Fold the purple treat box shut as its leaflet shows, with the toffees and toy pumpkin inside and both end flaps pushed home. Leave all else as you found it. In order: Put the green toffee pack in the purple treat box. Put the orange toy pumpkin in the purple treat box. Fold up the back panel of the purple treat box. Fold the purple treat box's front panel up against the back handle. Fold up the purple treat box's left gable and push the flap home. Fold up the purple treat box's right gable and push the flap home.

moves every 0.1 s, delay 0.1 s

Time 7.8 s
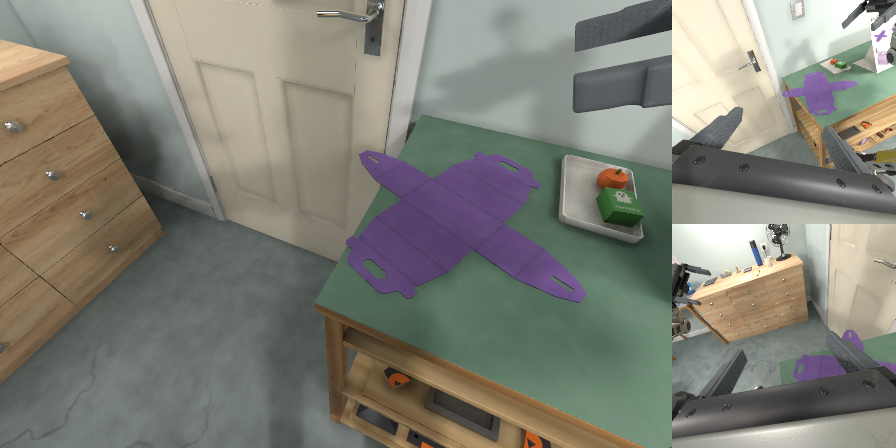C548 R540524309419542541547504588110e606569278 L437522291560538570556543429110e376562226 E490548

B500500425
B500500423
B500500422
B500500424
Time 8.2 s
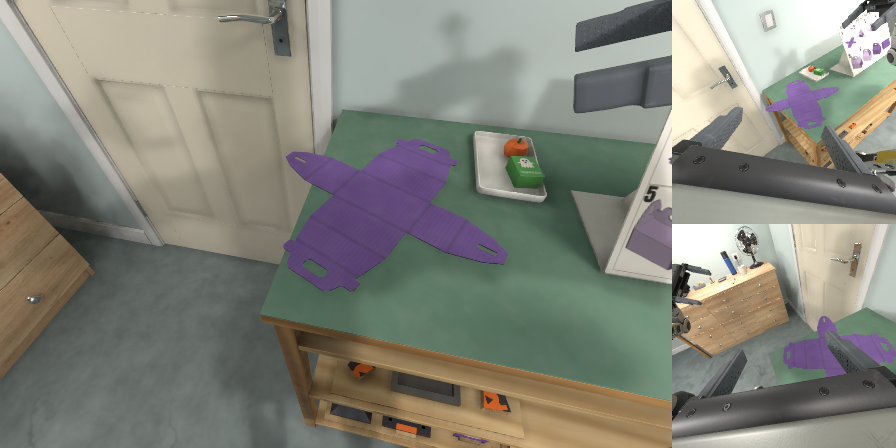C548 R540524309419542541547504588110e606569278 L437522291560538570556543429110e376562226 E490548

B500500428
B500500433
B500500440
B500500448
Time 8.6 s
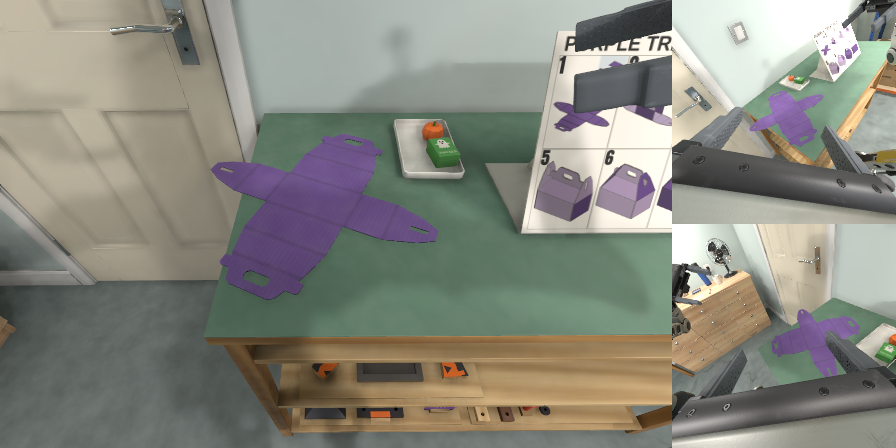C548 R540524309419542541547504588110e606569279 L437522291560538570556543429110e376562226 E490548

B500500458
B500500468
L499500499 B500500480
R499500501 B500500491
